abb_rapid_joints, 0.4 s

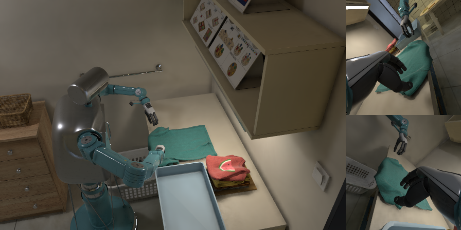R joints 107 55 -126 122 74 -9 4, 434 -107 80, 12 26 -96, 35 89 29, 36, tips 15 21 124, 21 73 125, 4 72 125. L joints 24 64 -23 115 99 -52 -46, 438 232 78, 12 -25 -96, -37 88 -28, 37, tips 15 -21 124, 21 -73 125, 4 -73 125. Torso joints 261. Base. Camera 270 -1426 1378, 15 79 -60, 98 -21 -3
T_ROB_R: MoveAbsJ [107.5,55.0,-125.7,121.9,73.6,-9.3,3.6], vmax, fine, tool0;
T_ROB_R: g_MoveTo 36.2;
T_ROB_R: Set_thumb [14.9,21.4,124.2];
T_ROB_R: Set_index [21.4,72.7,125.0];
T_ROB_R: Set_middle [4.0,72.4,125.4];
T_ROB_L: MoveAbsJ [24.2,64.2,-23.5,114.8,99.0,-51.7,-46.0], vmax, fine, tool0;
T_ROB_L: g_MoveTo 37.4;
T_ROB_L: Set_thumb [14.9,-20.8,124.1];
T_ROB_L: Set_index [21.1,-73.3,125.1];
T_ROB_L: Set_middle [4.1,-73.1,125.1];
Set_torso [260.8];
Set_base [0.0,0.0,0.0];

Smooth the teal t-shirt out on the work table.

T_ROB_R: MoveAbsJ [101.8,51.7,-116.8,112.4,110.5,-21.6,-37.1], vmax, fine, tool0;
T_ROB_R: g_MoveTo 36.5;
T_ROB_R: Set_thumb [15.0,21.1,124.2];
T_ROB_L: MoveAbsJ [35.4,57.4,-29.4,105.1,98.6,-65.6,-52.9], vmax, fine, tool0;
T_ROB_L: g_MoveTo 37.8;
T_ROB_L: Set_thumb [15.1,-21.2,124.2];
T_ROB_L: Set_index [21.1,-73.4,125.1];
T_ROB_L: Set_middle [4.1,-73.2,125.0];
Set_torso [263.6];
Set_base [0.0,-0.1,0.0];
